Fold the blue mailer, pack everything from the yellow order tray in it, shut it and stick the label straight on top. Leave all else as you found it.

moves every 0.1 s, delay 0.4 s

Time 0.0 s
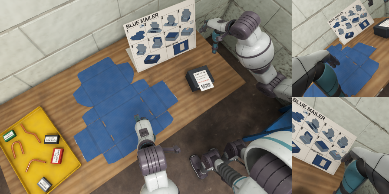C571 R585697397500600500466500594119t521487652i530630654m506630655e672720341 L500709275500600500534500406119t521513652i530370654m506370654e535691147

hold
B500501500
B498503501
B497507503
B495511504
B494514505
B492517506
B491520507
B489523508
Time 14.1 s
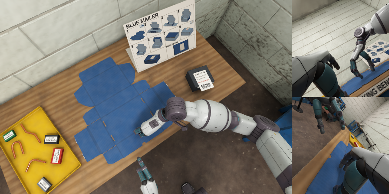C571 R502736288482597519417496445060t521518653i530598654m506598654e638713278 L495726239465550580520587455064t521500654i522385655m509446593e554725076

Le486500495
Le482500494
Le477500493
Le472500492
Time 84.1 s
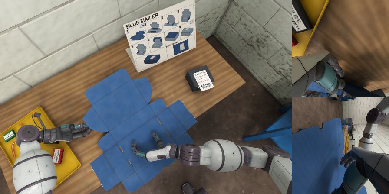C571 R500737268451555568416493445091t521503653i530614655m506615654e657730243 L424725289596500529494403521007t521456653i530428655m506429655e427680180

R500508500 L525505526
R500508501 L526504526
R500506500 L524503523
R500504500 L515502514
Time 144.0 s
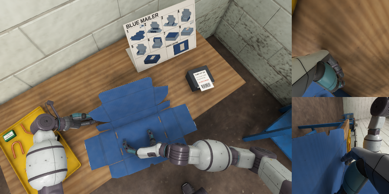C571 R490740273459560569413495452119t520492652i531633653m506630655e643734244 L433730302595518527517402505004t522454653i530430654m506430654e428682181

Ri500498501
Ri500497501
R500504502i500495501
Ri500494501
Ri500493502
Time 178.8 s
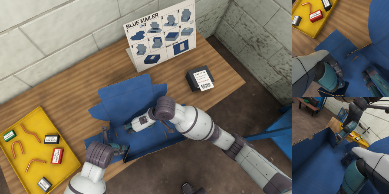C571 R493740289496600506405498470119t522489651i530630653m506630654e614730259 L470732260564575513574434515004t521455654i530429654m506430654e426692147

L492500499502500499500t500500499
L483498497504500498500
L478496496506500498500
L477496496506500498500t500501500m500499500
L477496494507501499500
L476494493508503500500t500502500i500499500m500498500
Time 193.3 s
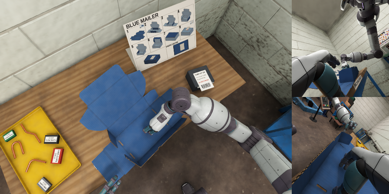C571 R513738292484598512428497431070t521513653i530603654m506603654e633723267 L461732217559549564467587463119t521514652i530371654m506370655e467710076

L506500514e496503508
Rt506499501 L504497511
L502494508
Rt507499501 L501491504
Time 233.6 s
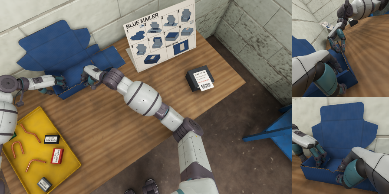C571 R414729352444581484453485587000t523549652i531565655m506567654e551719278 L376731341509599506418511444040t522469653i530410654m506407654e348683216

L499507501497501503500m500502500
L499508500497501503500t500497500i500504500
Rt500526489 L499508500498500504500i500504499m500502499
L498507499498500504500t500497499i500505499m500502500
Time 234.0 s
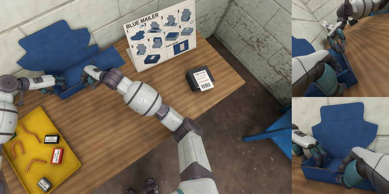C571 R414729352444581484453485587000t523549652i531565655m506567654e551719278 L376731341507600506417509444036t522467653i530412655m506409654e348683216

L497505499498500503500t500496499m500503500
L497505499t500496499i500504499
L497504498t500496499i500504499
L497503498t500496499i500505499m500502499
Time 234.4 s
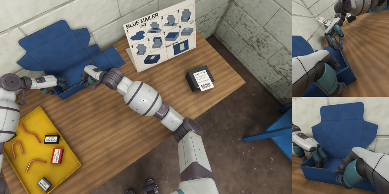C571 R414729352444581484453485587000t523549652i531565655m506567654e551719278 L375734341502600502417502445030t522464653i530415654m506411654e349682218

L497503498t500495499i500506499
Lt500495499i500507499m500502499
Lt500495499i500508499m500502500
Lt500494499i500509499m500503500
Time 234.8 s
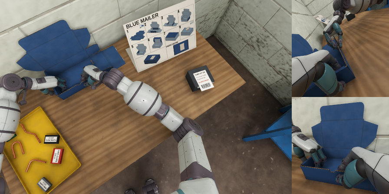C571 R414729351444581484453485587000t523549652i531565655m506567654e551719278 L374735340501600501417501445025t522460651i530416654m506414654e348682218

Lt501493498i500510498
Lt501492498m500503499
Lt501491497i500511497
Lm500503499
Lt501490497i500511497
Lt501489497i500512497m500503499
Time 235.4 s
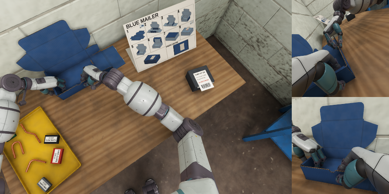C571 R414729351444581484453485587000t523549652i531565655m506567654e551719278 L374735340501600501417501445022t522459652i530417654m506415654e348682218

Lt501488496m500503499
Li500513497
L499505500499500501500t501487496m500504499
L499507500t501486496
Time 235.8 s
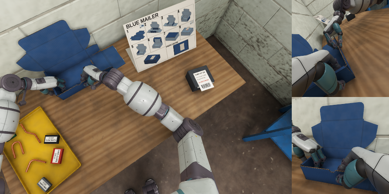C571 R414729351444581484453485587000t523549652i531565655m506567654e551719278 L374735340501600501417501444021t522458651i530418654m506416653e348682217

Rt499526489m501491496 L499509500t501485495i499514496
L499511500499500501500t501484495i499515496m500504499
L498514499t502483494
L498515499
L497515499500501499500t502481494i500516496m500505499
L497515499502501497500
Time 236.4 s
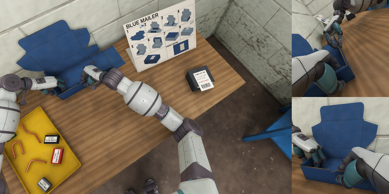C571 R414729351444581484453485587000t523549652i531565655m506567654e551719278 L374735340501600501417501444020t522458651i530418654m506416653e349682218

L496514498503500496500t502480493i500517495m500506498
L496513498502500495500
L497513499502500495500
L497512499503500495500
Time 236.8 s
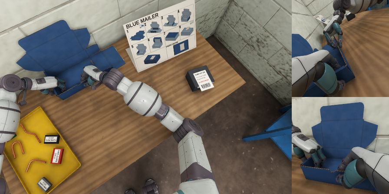C571 R414729351444581484453485587000t523549652i531565655m506567654e551719277 L374736340502600502417503445020t522458651i530418654m506417653e349683217

hold
hold
hold
L501508501498500503500
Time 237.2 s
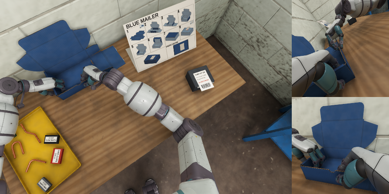C571 R414729351444581484453485587000t523549652i531565655m506567654e551719277 L374736340509599506417511445019t522456651i530418654m506416653e349685215

L503506502496500505500t502485495i499516495m500505498
L505508503495500507500t501487496i499514496m500504499
L506511504494500508500t501489497i499512497m500503499e502491512
L505513504494501508500t501489497i500510498m500502500
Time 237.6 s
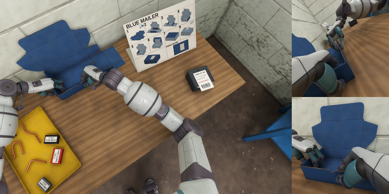C571 R414729351444581484453485587000t523549652i531565655m506567654e551719277 L373736340512599508418514445018t522455650i530418654m506416653e349686214

L504515503494501507500t501489497
L503516502496500506500
L502512502498500504500t502484495i500511497m500502499
L500510501t503477492i499514496m500504499
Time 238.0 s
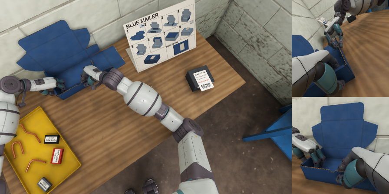C571 R414729351444581484453485587000t523549652i531565655m506567654e551719278 L374736340501600502417502444019t522458651i530420653m506418653e349682218

L499509500t503476492i499515496
L498508499t503474491i499516495m500505498
L498508499500500498500
L498508500502500496500
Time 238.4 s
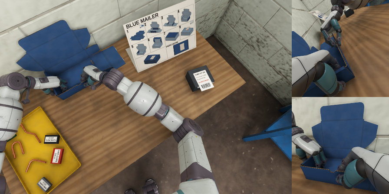C571 R414729351444581484453485587000t523549652i531565655m506567654e551719277 L375737341495600498417494444021t522461652i530420653m506418653e349681220

L498507500503500495500t503477492m500505499
L498507500504500494500
L499507500504500493500
L500506500505500493500
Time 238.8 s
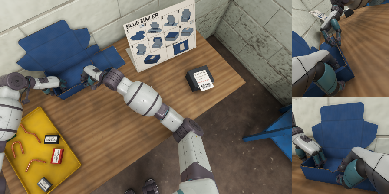C571 R414729351444581484453485587000t523548652i531565655m506567654e551719277 L374737340497600498417496445017t521458651i529422653m506420652e349681219

L501505501504500494500
Lt503483494i500513496
L503504503501501498500t503482494i500515496m500505499
hold
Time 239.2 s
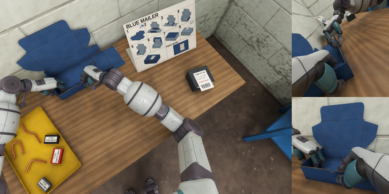C571 R414729351444581484453485587000t523548652i531565655m506566654e551719277 L373738340504600503417505444011t521454650i529424652m506422652e349684216

Lt503481494i500515495
Lt503481493i500514495
hold
L503505502500500500500m501503499
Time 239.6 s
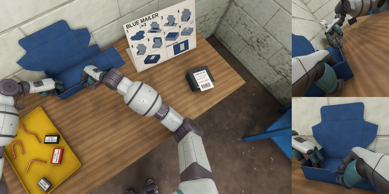C571 R414729351444581484453485587000t522548652i531565655m506566654e551719278 L373738340510599507417512445007t521452650i529426652m506424652e349686214

L504506502498500503500
L504507502495500506500
L504508502494501507500m500503499
L504510502494501507500
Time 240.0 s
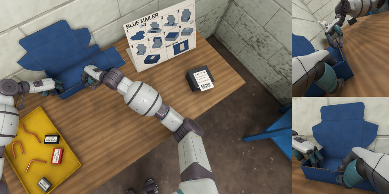C571 R414729351444581484453485587000t522548652i531565655m506566654e551719278 L373738340510599507417512445004t521451650i529428653m506426652e349686214

L504511502495500508500
L504512502495500508500
L503512502495500507500
L502512502495500506500e503494509
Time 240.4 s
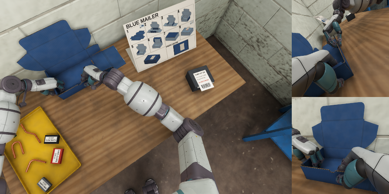C571 R414729351444581484453485587000t522548652i531565655m506566654e551719278 L373738340500600500417500445004t521451650i529428653m506426652e349683218

L502512501
hold
hold
L501509500500501498500
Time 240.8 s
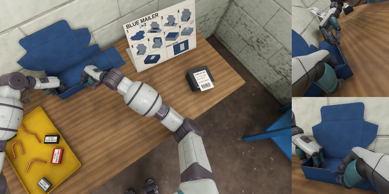C571 R414729351444581484453485587000t522548652i531565655m506566654e551719277 L374738340490599494418488444004t521452650i529429652m506427651e350679222

L501506500502501496500i500511496m500501500
L501504500503500494500t503481493i500510496
L501502501504500494500t502486496i500507498m500501500
L502501501503501495500t501495499i500503499m500501500
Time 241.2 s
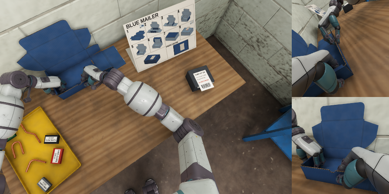C571 R414729351444581484453485587000t522548652i531565655m506566654e551719277 L374738340490599494418488445004t521453651i529429652m506427651e350679222

L503500501503501496500t500501500i500501500m500500499
L503499502502500497500i500500499m500500499
L503498502t500498499i500501500m500500499
L502497502t501497499i500500499
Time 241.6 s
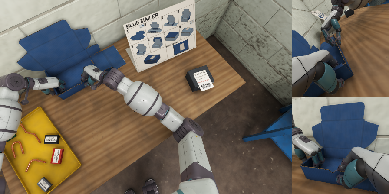C571 R414729351444581484453485587000t522548652i531565655m506566654e551719277 L374738340497600499417497444005t521453651i529428653m506426652e349681219

L502496501t501498499i500498500m500498500
L501496501t501502499i500494500m500494501
Lt501511500i500488502m500488502
Lt501516501i500486502m500487503
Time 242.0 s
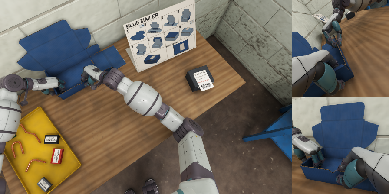C571 R414729351444581484453485587000t522548652i531565655m506566654e551719278 L374737340500600500417500444009t521457652i529429652m506427651e349682218

hold
Lt500507501
Lt499501501
hold
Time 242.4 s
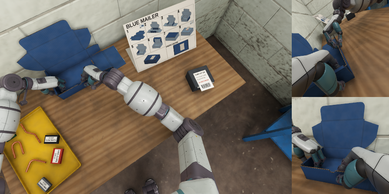C571 R414729352444581484453485587000t522548652i531565655m506566654e551719277 L375736341500600501417500444029t522466652i529418654m506416653e349682218

L499502500
hold
Li500499501
hold
hold
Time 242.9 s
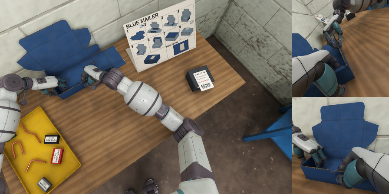C571 R414729352444581484453485587000t522548652i531565655m506566654e551719277 L375736341500600501417500444040t521473653i529413654m506412654e349682218

R498503499 L500486501
R498501499 L500472501
L499464501
R500501498 L500467499e492484502
R503502492500501500500 L503466494499501500500
R507502485500502500500 L508469487499501499500
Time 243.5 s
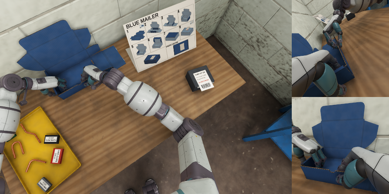C571 R414729352444581484453485587000t522548652i531565655m506566654e551719278 L375734341500600500417500444040t521472653i529412655m506412654e348681218

R509502479500503500500 L513480484500495496500
R509502478500503500500t500526489m501490495 L515492483500488493500
R508502478500503500500 L516499483499485492500
R507502479500503500500 L516499483499484491500
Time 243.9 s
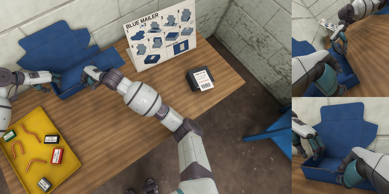C571 R414729350444581484454485587000t522548652i531565655m506566654e552719277 L375719340500600500417500445040t521472653i529412655m506412654e345675218

R507501479500503499500e510506487 L517500483499484491500
R508501478500503499500 L517500481499485491500
R508501476500504500500 L516499479500487491500
R508500472499506500500 L516500477500489491500e492505469
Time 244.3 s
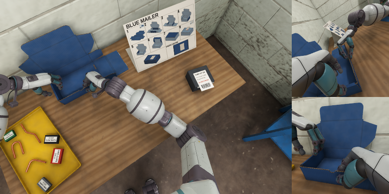C571 R418729342443581487458485589000t522548652i531565655m507566654e556724270 L381713333507600501425506434040t521472653i529412655m506412654e340677208

R509500470499507500500 L516500477499489491500
R509500470500508500500 L516500477498489491500
R509501470500507500500 L517502477498489492500
R509501470500507499500 L517502477498490492500
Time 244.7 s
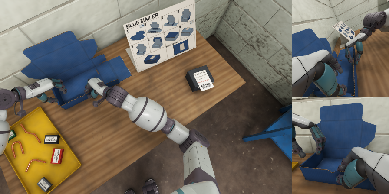C571 R422729333442581490463484592000t522548652i531564655m507567654e560727263 L389712325520598502443513419040t521472653i529412655m506412654e337681196

R508501470500507499500 L517503476498490492500
R507501471500507500500 L517504477498489492500
R507501472500507500500e500511471 L516504478498489492500
R507502472500507499500 L516504477497490491500
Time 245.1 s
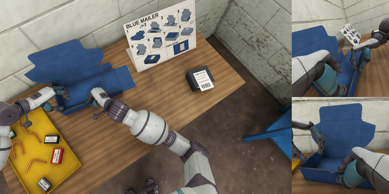C571 R426729319441581497474485595000t522548652i531564655m507567654e561735247 L398712314532595505462518409040t521472653i529412655m506412654e334683180

R508501473500507499500 L517504476497490492500
R508501473500507500500t502526489m500491495 L518505475497489492500
R507501473500507500500e498507469 L518505475497489492500
R507501473500507499500 L517505475497489492500
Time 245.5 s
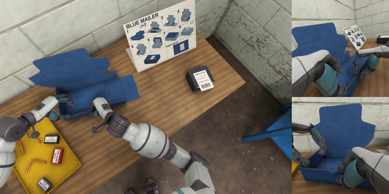C571 R429729307441581504485485598000t522548652i531564655m507567654e561740233 L405713304542590508479518404040t521472653i529412655m506412654e333685168

R507501473500507499500 L516506476496490493500
R506501475500506499500 L515506477496491493500
R503501485500504500500 L510504485498494496500e502502487
R501501495
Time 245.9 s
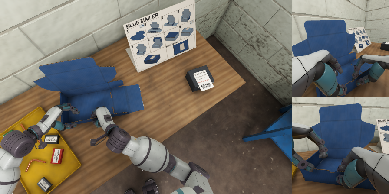C571 R433729297442581509494485599000t522548652i531564655m506567654e560742223 L412715294550586511495516401040t521472653i529412655m506412654e334687160

hold
L499501502499500500500
hold
hold
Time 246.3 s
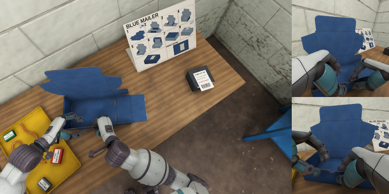C571 R435729288443581514502484599000t522548652i531564655m506567654e559744211 L418716285556581515510511401040t521472653i529412655m506412654e335689151

hold
hold
L499509501t500499500i500501500m500501501
L499518502t500498500i500502500
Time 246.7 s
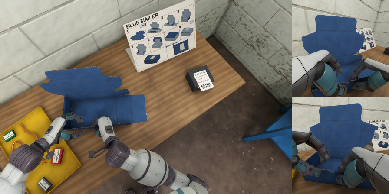C571 R435729288443581514503485599000t522548652i531564655m506567654e559745211 L418717285556582514510510401040t521472653i529412655m506412654e335688151

L499521502t500497499i500503499m499500500
L498520501t501493499i500505499m500501499
L498521501t500499500i500502500m500501500
Rt503526489m500490495 L500519501t500496500i500503500m500503500
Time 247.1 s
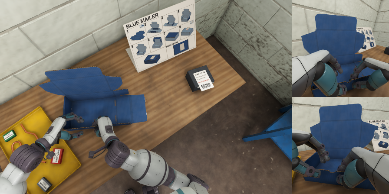C571 R435729288443581514502485599000t522548652i531564655m506567654e559745211 L418720286556582514510510401039t521472653i529413655m506412655e336690151

L500512501t500492499i500506499m500504500
Lt500501500i500499500m500501500
hold
Lt500503501i500499501m500501500
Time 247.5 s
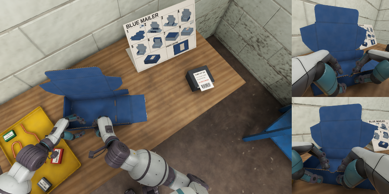C571 R435729288443581514502485599000t522548652i531564655m506567654e559745211 L417728286556582514510510401033t522468653i529416654m506413654e337692150

Lt500498500i500504500m500505500
Lt500496500
Lt500496500i500505500m500505500
Lt500497500i500505500m500505500
